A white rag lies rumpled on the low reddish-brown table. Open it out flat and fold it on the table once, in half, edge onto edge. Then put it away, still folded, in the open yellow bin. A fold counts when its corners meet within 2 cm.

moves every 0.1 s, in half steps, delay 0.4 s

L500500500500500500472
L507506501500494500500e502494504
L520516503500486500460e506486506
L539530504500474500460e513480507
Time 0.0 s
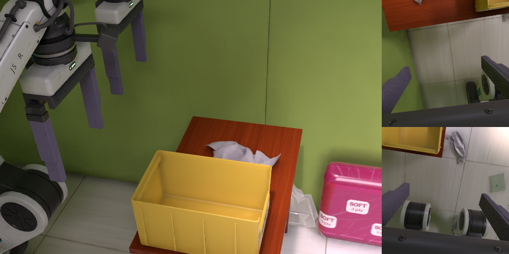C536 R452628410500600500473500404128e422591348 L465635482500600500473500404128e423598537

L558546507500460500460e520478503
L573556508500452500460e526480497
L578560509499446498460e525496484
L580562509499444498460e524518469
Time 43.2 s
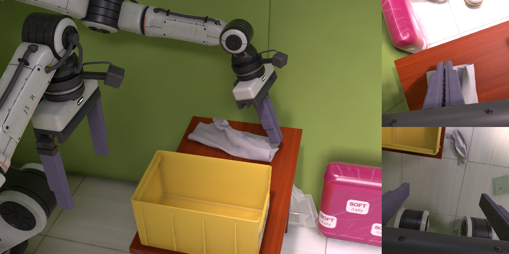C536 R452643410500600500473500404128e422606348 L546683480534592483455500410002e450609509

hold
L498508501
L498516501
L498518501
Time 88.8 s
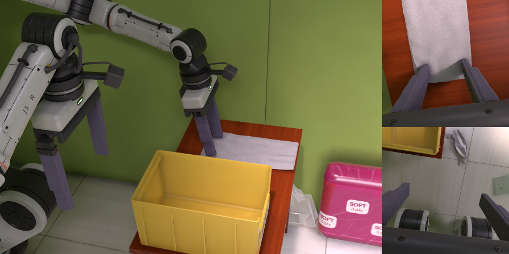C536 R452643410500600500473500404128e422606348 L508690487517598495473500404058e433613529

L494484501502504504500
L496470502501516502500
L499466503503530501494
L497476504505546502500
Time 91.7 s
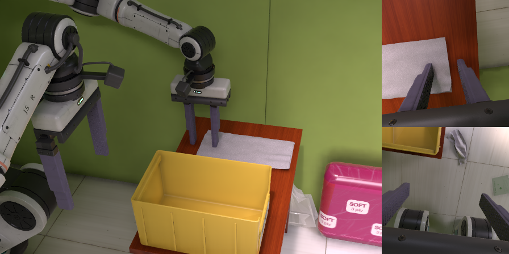C536 R452643410500600500473500404128e422606348 L502690490501600500404501527044e439607529

hold
hold
hold
hold
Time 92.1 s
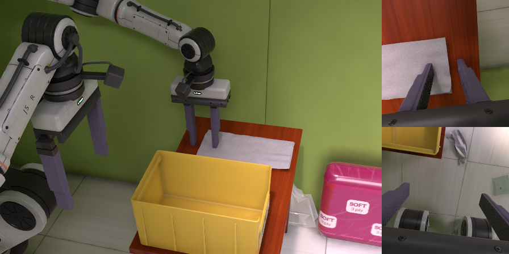C536 R452643410500600500473500404128e422606348 L502691490502600500404502527044e438607529

hold
L498504501501500502490
L498504501501500502490
L496504502501500502495
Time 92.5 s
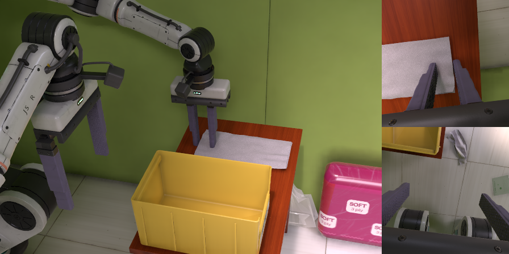C536 R452643410500600500473500404128e422606348 L503691490502600499404503527030e438607529

hold
hold
hold
L496504502501500502492
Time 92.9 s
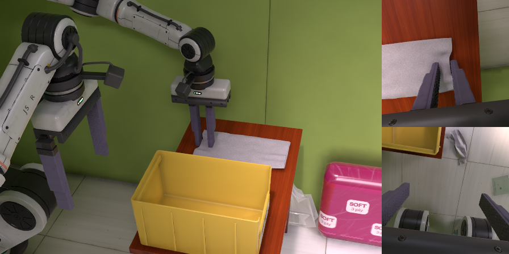C536 R452643410500600500473500404128e422606348 L503691490502600499404502527016e438607529

L496504502501500502492
L498504501500500500497
hold
hold
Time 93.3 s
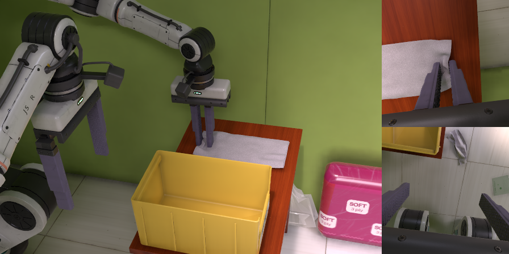C536 R452643410500600500473500404128e422606348 L503691490502600499404502527016e438607529

hold
L498502501
L498498501501500502490
L498498501
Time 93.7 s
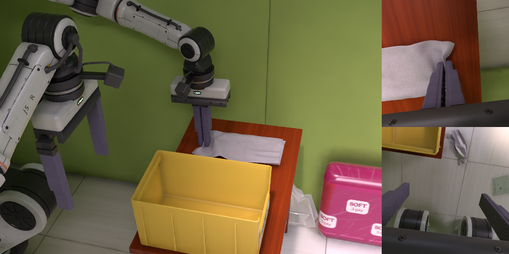C536 R452643410500600500473500404128e422606348 L503690490502600499404502527003e438607529

L500498500500500500515
L500500500500500500504
hold
L500500500
L500498500500500500497
hold
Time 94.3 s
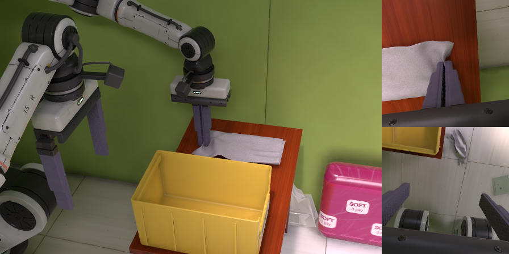C536 R452643410500600500473500404128e422606348 L502690490502600500404502528002e438607529

L500500500500500500504
hold
hold
L500504500
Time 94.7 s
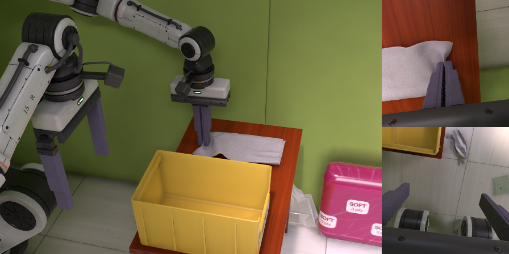C536 R452643410500600500473500404128e422606348 L502690490502600500404502528002e438607529

L500508500500500500504
hold
hold
L498506501500500500495
hold
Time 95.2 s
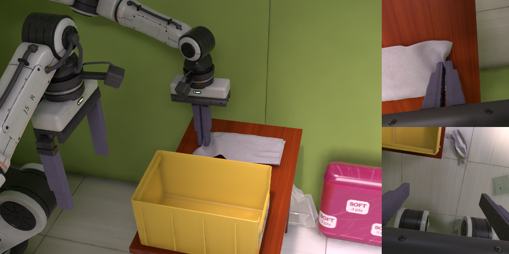C536 R452643410500600500473500404128e422606348 L502690490502600500404502528004e438607529

hold
hold
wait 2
L500500500
L502494499
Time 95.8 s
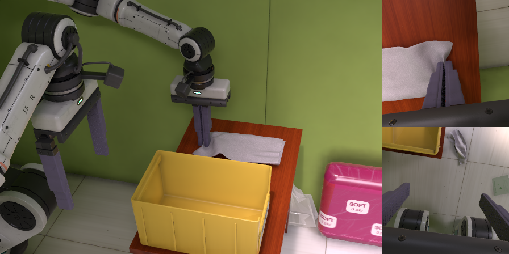C536 R452643410500600500473500404128e422606348 L502690490502600500404502528002e438607529

L510484497499500498500
L515472494e508484502
L520464491498500496500
L524462489499500494500
L520468491499500494500
L515478494
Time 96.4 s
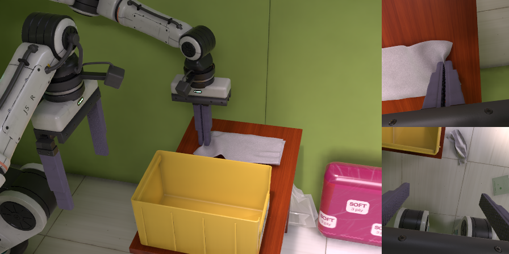C536 R452643410500600500473500404128e422606348 L503690490502600500404502528002e439607529

L510488497499500498500
L504496498
hold
hold
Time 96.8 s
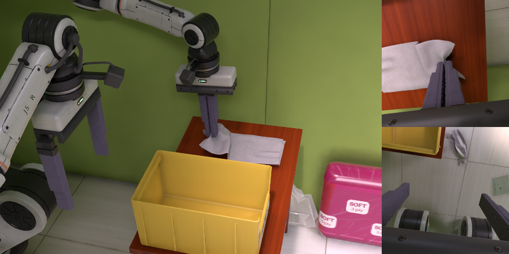C536 R452643410500600500473500404128e422606348 L508681488506600499404506528002e441604529

hold
L505492497499500498500
L512482493498500496500
L522470490499500494500
L529460486498500492500
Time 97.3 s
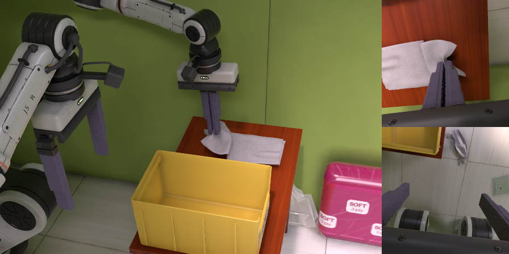C536 R452643410500600500473500404128e422606348 L509680488507600498404507528002e441604529

L540444481496500489500
L547434477497500486500
L550428475496500484500
L549424473495502482500
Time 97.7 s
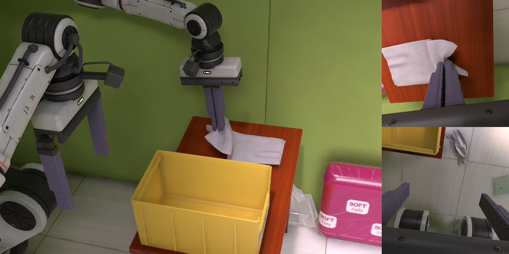C536 R452643410500600500473500404128e422606348 L512675486510599497404511528002e442603529

L548420471497502481500
L547420470497502481500
L538418465496504484500
L525416463497504486500
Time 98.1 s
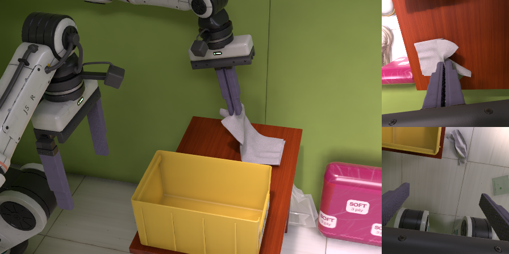C536 R452643410500600500473500404128e422606348 L522660481521598494406522527002e445599527

L513414461498504488500
L501416456499504489500
L488416454500504491500
L480418452499504494500
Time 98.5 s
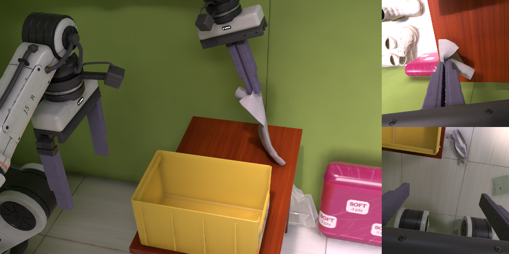C536 R452643410500600500473500404128e422606348 L532642474533594491411534529002e449595524

L475426445500504496500
L473436439
L474452432502502499500
L473468426
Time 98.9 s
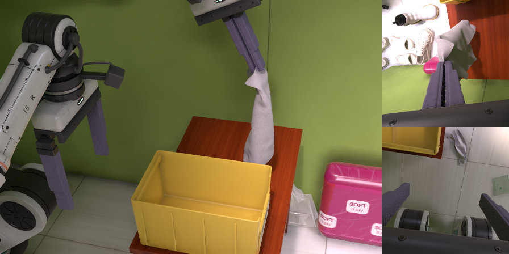C536 R452643410500600500473500404128e422606348 L531623464540591489414542531002e453591520

L472482420501502502500
L471490413
L472494412501502502500
L473496417502502504500e516484438
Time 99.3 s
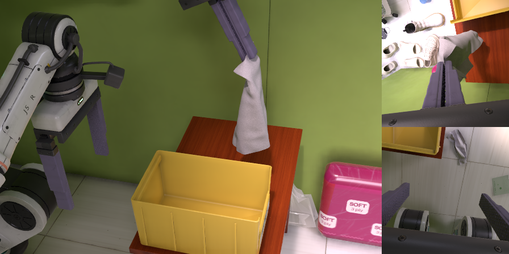C536 R452643410500600500473500404128e422606348 L525610450541590489416543533002e458586513

L476496427500502504500e513470454
L481498440e509474463
L486498458e505488472
L491500471e504494477
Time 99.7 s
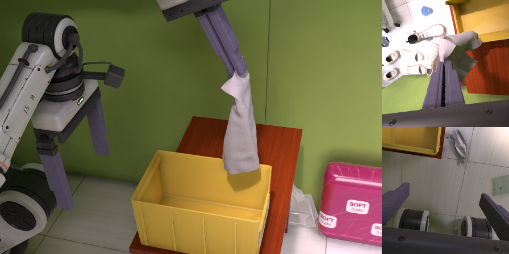C536 R452643410500600500473500404128e422606348 L519608431540591489415541534002e463584499

L497500486
L498500496500502500500
hold
hold
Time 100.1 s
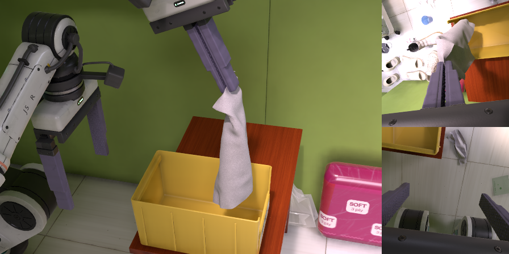C536 R452643410500600500473500404128e422606348 L515607419538592489415539535002e465580490

hold
hold
hold
hold
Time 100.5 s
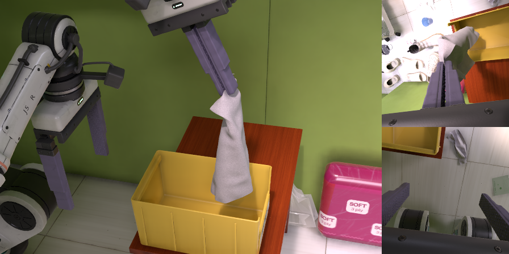C536 R452643410500600500473500404128e422606348 L514607418538592489415539535002e466579489

hold
hold
hold
hold
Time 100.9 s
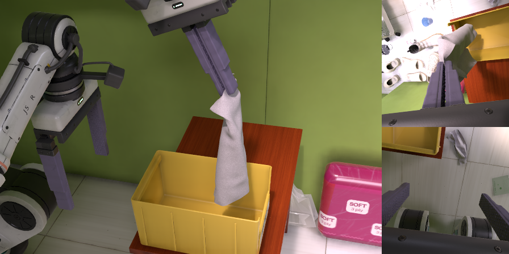C536 R452643410500600500473500404128e422606348 L514607418538592489415539535002e466579489

hold
hold
hold
hold
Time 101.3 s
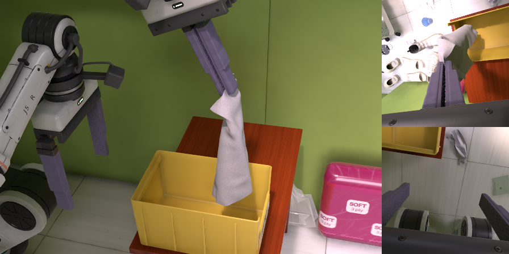C536 R452643410500600500473500404128e422606348 L514607418538592489415539535002e466579489

hold
hold
hold
hold
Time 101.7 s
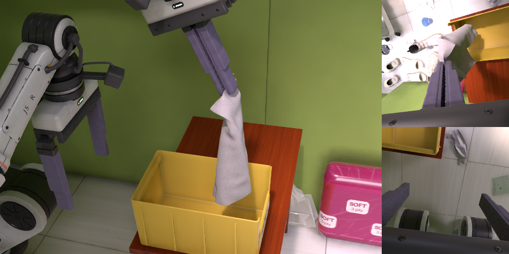C536 R452643410500600500473500404128e422606348 L514607418538592489415539535002e466579489

L500510496503504501500
L498524492505508504500
L497544490507514505500
L497560490508516507500
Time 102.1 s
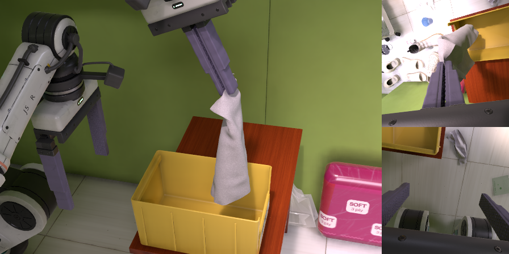C536 R452643410500600500473500404128e422606348 L514607418538592489415539535002e466579489

L498572492508516507500
L502574495507514505500
L510570497504512503500
L519562497502508499500
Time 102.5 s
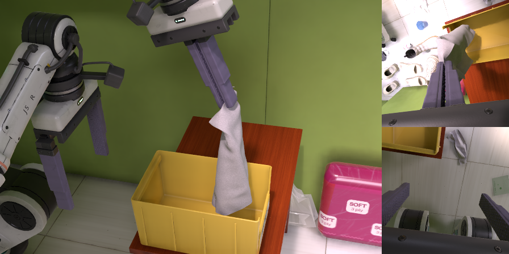C536 R452643410500600500473500404128e422606348 L514613417535593490417536542002e465581487

L531548494499504494500
L538536490498502492500
L535530492498500492500
L523532496497496495500
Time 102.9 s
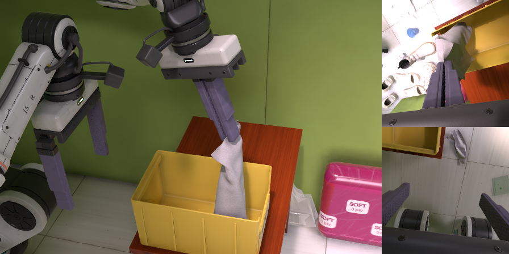C536 R452643410500600500473500404128e422606348 L515630415530595492420530553002e464587486

L501534502498494501500
L482534508499490507500
L470530512500490512500
L467528514501490513500
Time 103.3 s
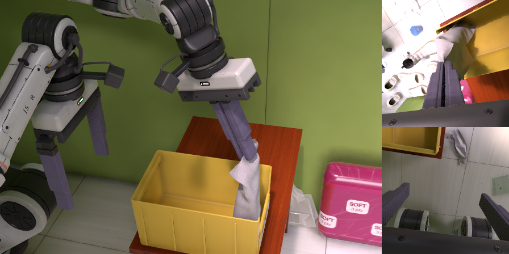C536 R452643410500600500473500404128e422606348 L522639414534593490422534553002e464590485

L472522511500492512500
L482516508499494507500
L491506505500498504500
L496502500501500502500
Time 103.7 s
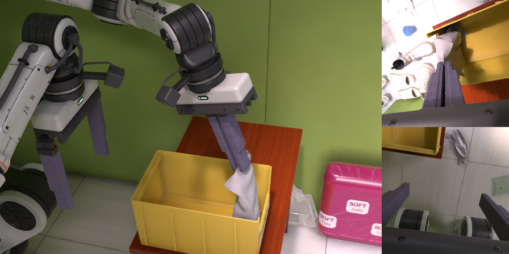C536 R452643410500600500473500404128e422606348 L518646416529595492417530547002e462594486

hold
hold
hold
hold
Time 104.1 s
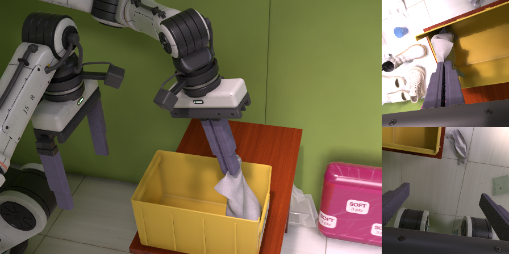C536 R452643410500600500473500404128e422606348 L515649417525597493414526544002e462596487

hold
hold
hold
hold
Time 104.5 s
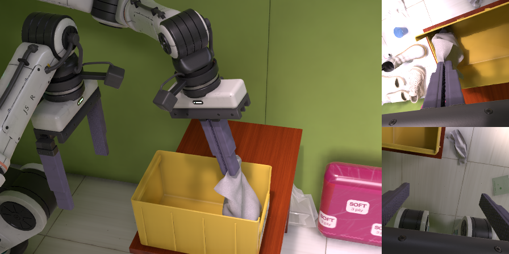C536 R452643410500600500473500404128e422606348 L515649417525597493414525544002e462596487

hold
hold
hold
hold
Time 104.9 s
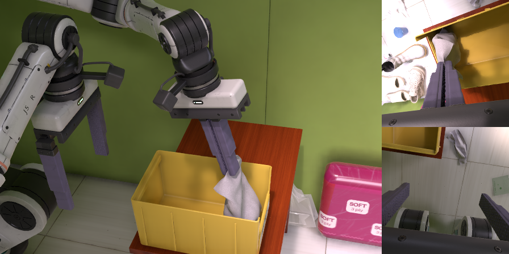C536 R452643410500600500473500404128e422606348 L515649417525597493414525544002e462596487

L501492502497500504500
L503482501494500510500
L507472501491502516500
L509464500488502520500
L511462503487500523500
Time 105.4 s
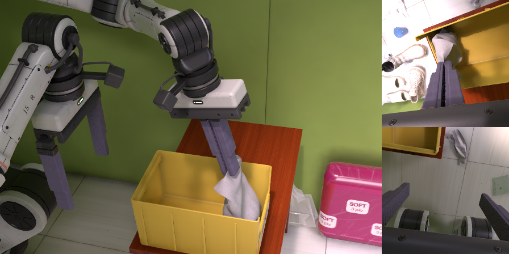C536 R452643410500600500473500404128e422606348 L515649417525597493414525544002e462596487

L511464503488500525500
L510472501490500519500
L505482502495500512500
L503492501
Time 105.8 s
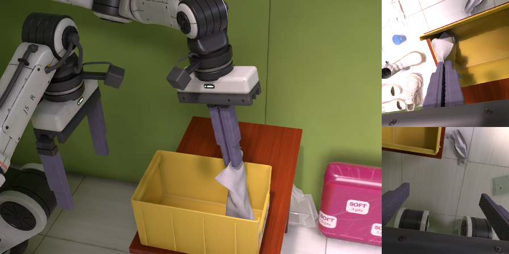C536 R452643410500600500473500404128e422606348 L516643417514598486412519544002e463593486

hold
hold
hold
hold
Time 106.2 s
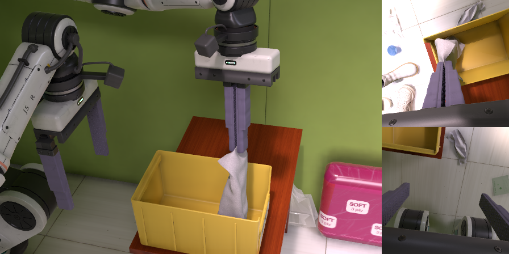C536 R452643410500600500473500404128e422606348 L518637418499598479410509543002e464588481

hold
hold
hold
hold
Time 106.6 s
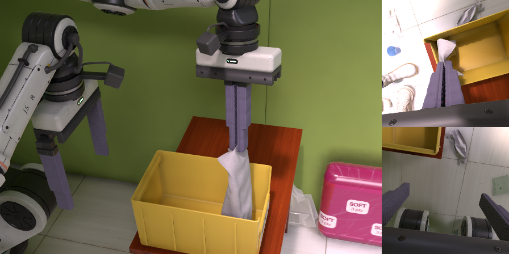C536 R452643410500600500473500404128e422606348 L518636418499598480410508543002e464587481

hold
hold
hold
hold
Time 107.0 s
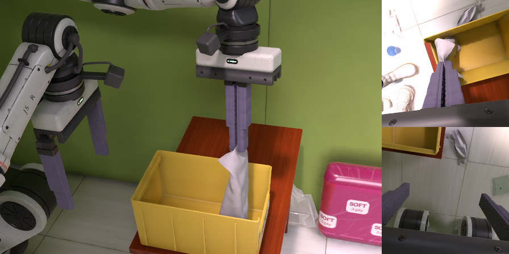C536 R452643410500600500473500404128e422606348 L518637418499598480410508543002e464587481

hold
hold
hold
hold
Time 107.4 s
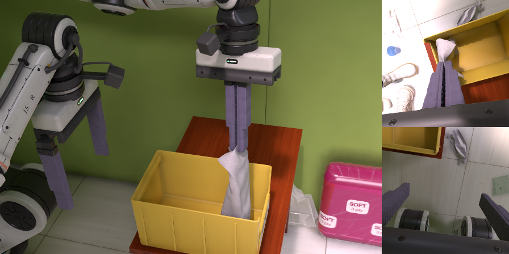C536 R452643410500600500473500404128e422606348 L518637418499598480410508543002e464587481

hold
hold
hold
hold
